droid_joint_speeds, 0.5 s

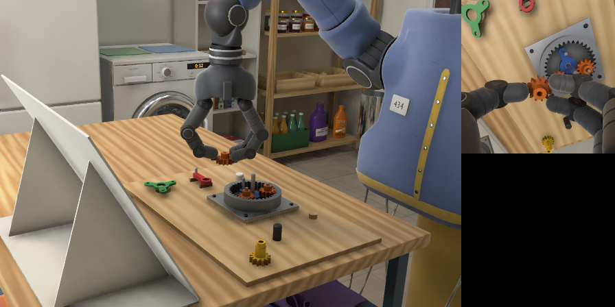R joints 137 13 -125 106 -55 38 26, 696 26 111, -1 1 -100, -90 43 1, 22, tips 0 -23 159, 15 21 160, -15 21 160. Torso joints 480. Camera 1212 891 450, -50 -81 -31, -86 51 3

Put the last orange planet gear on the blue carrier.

[0.04, 0.05, -0.03, 0.27, 0.13, -0.13, -0.55, 0.96, 0.000, 0.000, 0.000, 0.000, 0.000, 0.000, 0.000, 0.000, 0.000, 0.000]
